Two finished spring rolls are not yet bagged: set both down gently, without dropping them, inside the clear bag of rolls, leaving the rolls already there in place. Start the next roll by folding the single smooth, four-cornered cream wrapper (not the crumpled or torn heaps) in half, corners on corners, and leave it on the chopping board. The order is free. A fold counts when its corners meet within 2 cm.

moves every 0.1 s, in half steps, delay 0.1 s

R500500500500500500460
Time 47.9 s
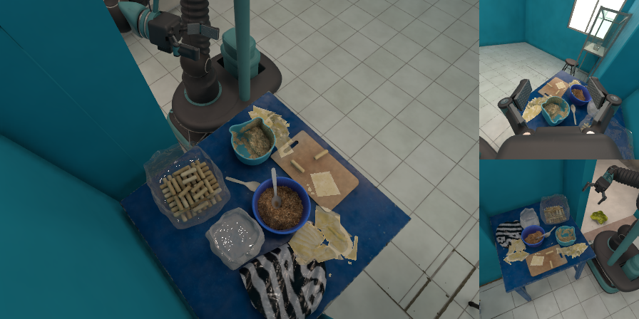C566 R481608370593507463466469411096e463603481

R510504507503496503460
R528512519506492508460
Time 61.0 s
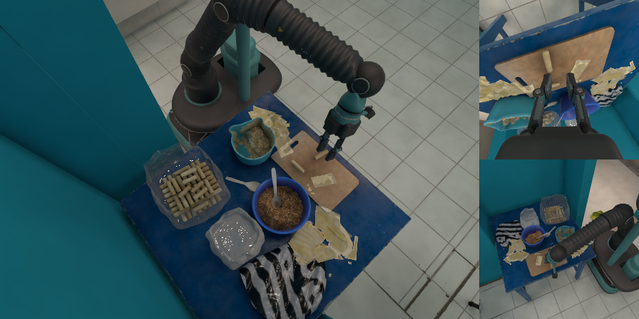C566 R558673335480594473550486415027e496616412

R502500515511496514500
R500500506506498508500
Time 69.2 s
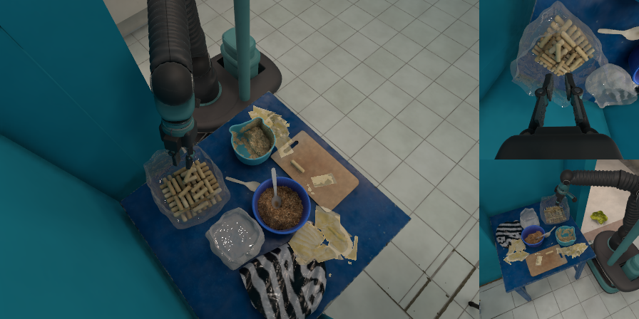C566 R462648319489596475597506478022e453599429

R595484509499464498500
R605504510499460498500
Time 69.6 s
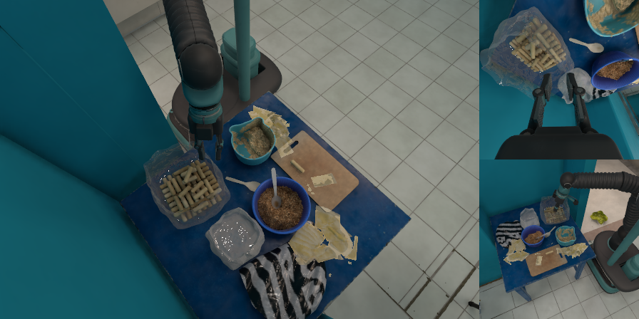C566 R483646321498596471600504505027e456599430

R607510511497458495500
R607510511497458495500
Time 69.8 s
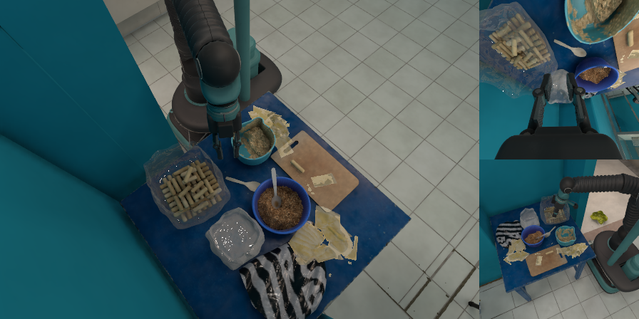C566 R494647323503596471598503519027e458599430

R607514511497460495500
R609526511499460496500
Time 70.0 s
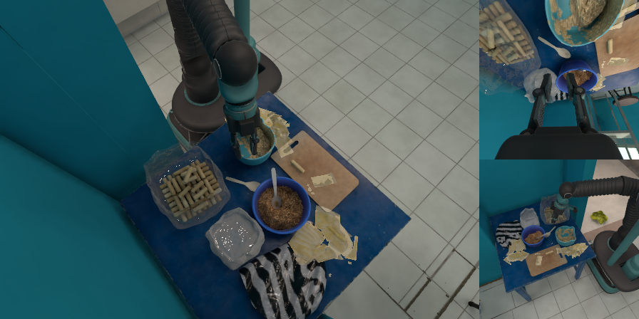C566 R505648324508595471594502533027e460600428

R609538511499460496500
R603554512497464495500
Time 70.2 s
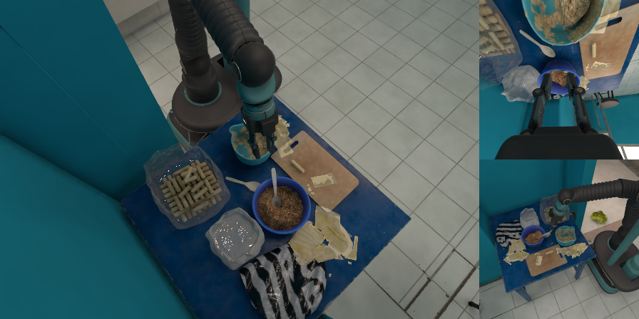C566 R516652325513595472589501546027e463601426

R593568511497468495500
R581580509499474498500
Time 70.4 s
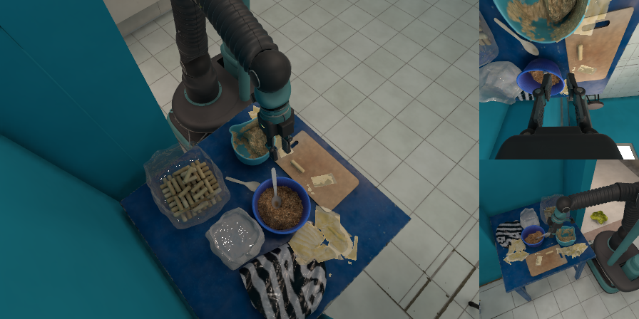C566 R526659326518595473583501556027e465601424

R569582508499480498500
R550568507499486498500
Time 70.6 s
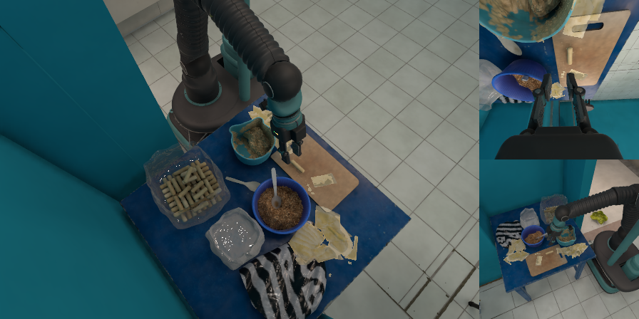C566 R534667327520594474578501562027e468603422

R532548505499490498500
R516526503
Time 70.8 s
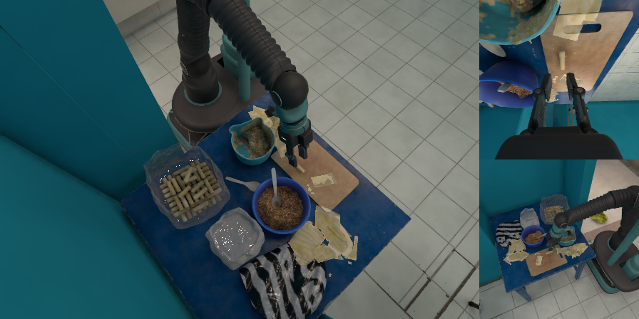C566 R537672328521594474576501565027e470603421

R506510502
hold
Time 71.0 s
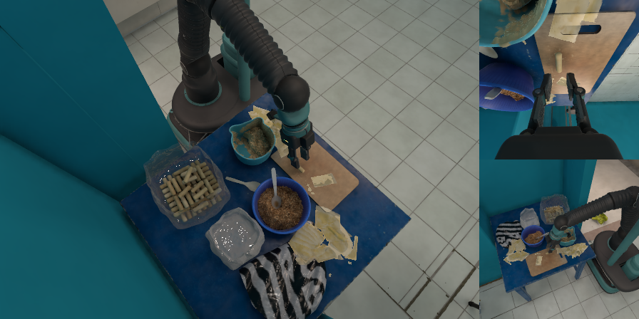C566 R538674328522594474576500565027e470603421

hold
R501514498
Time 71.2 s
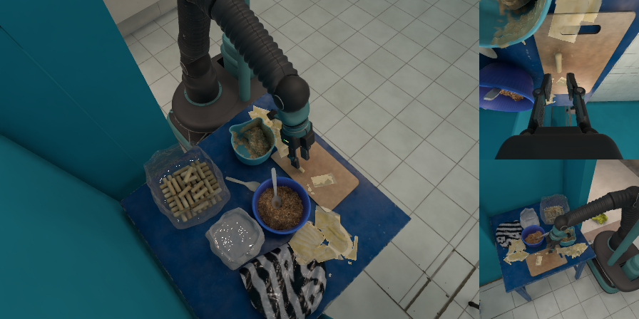C566 R538674328522594474576500565027e470603421

R503528497500502500500
R503538497
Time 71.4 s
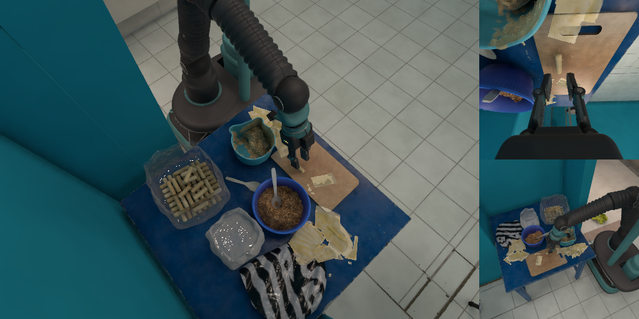C566 R539677328522594474576500565027e471604420

R502536499500502500500
R501530498
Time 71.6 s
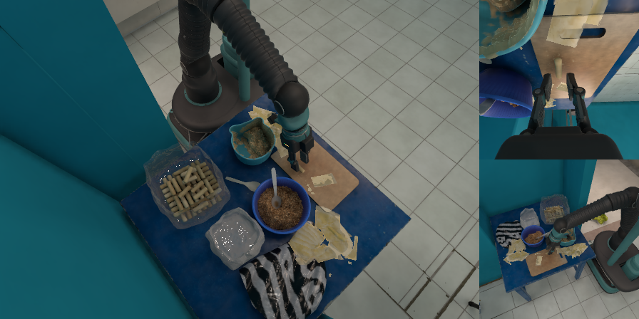C566 R539680327522594474576500565027e472604419

R501518498
R500508500
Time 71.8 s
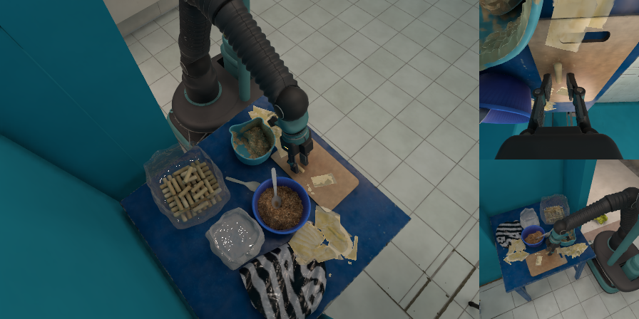C566 R539683327522594474576500564027e472604418

hold
hold
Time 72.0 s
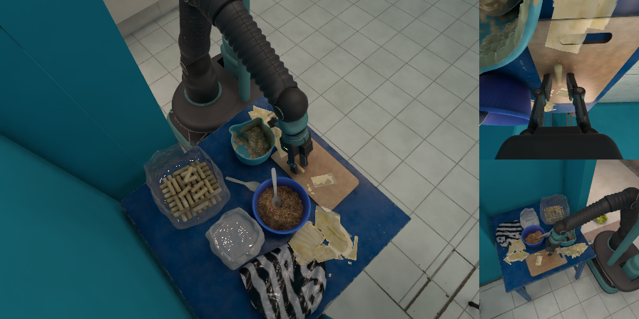C566 R539683327522594474577500564027e472604418

R500500500500500500485
hold
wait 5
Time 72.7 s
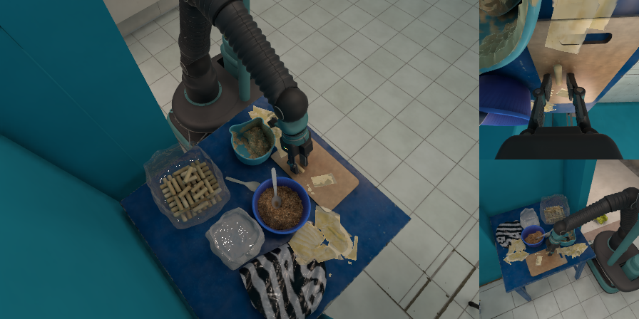C566 R539683327522594474577500564027e472604418

hold
hold
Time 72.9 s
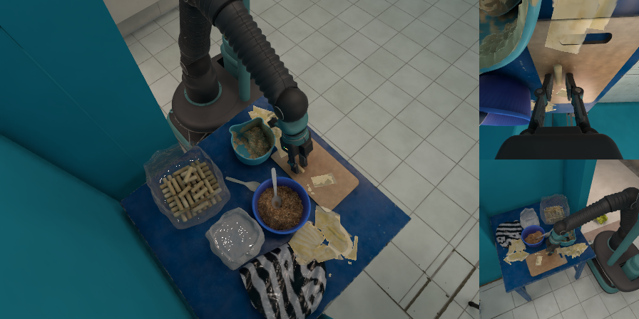C566 R539683327522594474577500564013e472604418

hold
hold
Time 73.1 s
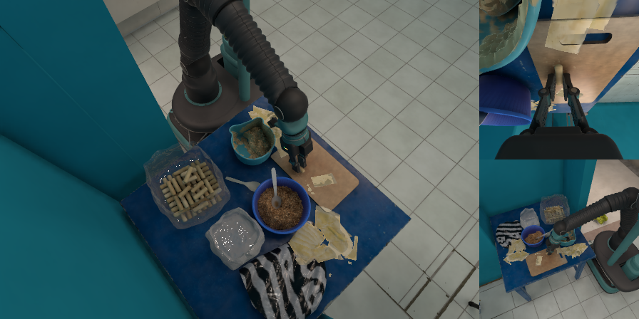C566 R539683327522594474577500564012e472604418

hold
R498496499
R498482499
R500468500
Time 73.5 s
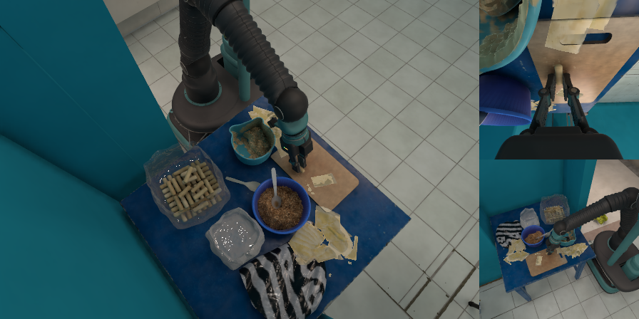C566 R539683327522594474577500564012e472604419

R499464502
R500468500
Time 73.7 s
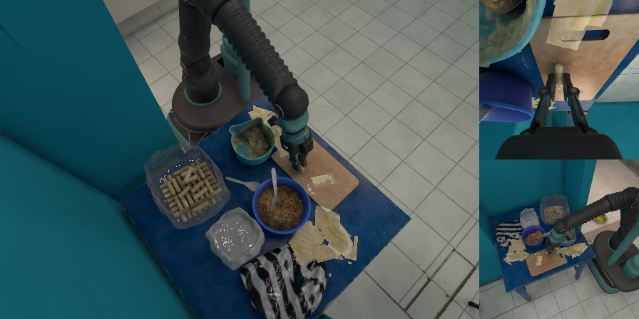C566 R539679327522594474577500564012e471604419

R500480500
hold
